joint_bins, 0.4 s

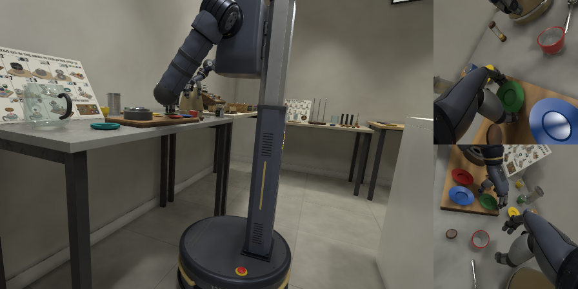R joints 55 89 -72 125 92 -41 -19, 400 -301 934, 0 0 -100, 65 76 0, 51, tips 15 14 124, 24 79 125, 6 80 125, -10 40 66, -22 39 59. L joints 33 5 -61 101 17 -76 22, 443 -121 841, 2 0 -100, -71 71 -1, 73, tips 15 -4 125, 23 -92 126, 6 -91 125, -10 -43 56, -22 -41 51. Torso joints 712. Base. Camera -228 1029 931, 32 -93 -19, -94 -34 7

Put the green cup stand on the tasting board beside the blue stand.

128 128 128 128 128 128 128 135 128 128 128 128 128 128 128 128 128 128 128 128 128 128 128 128 128 128 127 128 128 128 193 128 138 128 128 125 128 128 120 129 128 128 128 128 128 128 128 128 128 128
